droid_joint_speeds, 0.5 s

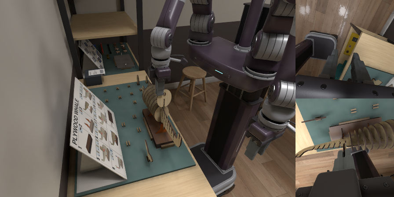R joints -31 29 21 88 0 42 42, 427 36 278, 1 0 -100, -18 -98 0, 4. L joints 43 14 36 110 2 20 -135, 287 400 229, 1 -1 -100, 100 0 1, 32. Torso joints 863. Base. Camera 743 583 708, -35 -73 -59, -90 44 -1

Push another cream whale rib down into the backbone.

[0.00, 0.08, 0.04, -0.02, 0.00, -0.10, 0.00, 0.93, 0.00, 0.00, 0.00, 0.00, 0.00, 0.00, 0.00, 0.66, 0.000, 0.000, 0.000, 0.000]
